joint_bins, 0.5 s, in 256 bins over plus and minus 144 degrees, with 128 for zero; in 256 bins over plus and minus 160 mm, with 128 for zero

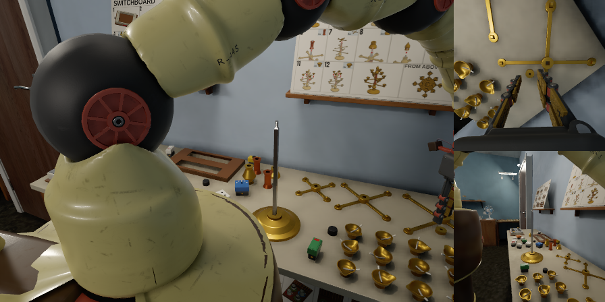R joints 46 64 19 50 0 47 97, 566 -548 62, 0 0 -100, 60 -80 0, 38. Torso joints 340. Base. Camera -200 -203 593, 85 28 -45, 29 -96 -5

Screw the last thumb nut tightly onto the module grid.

128 130 128 126 128 127 128 73 128 128 128 128
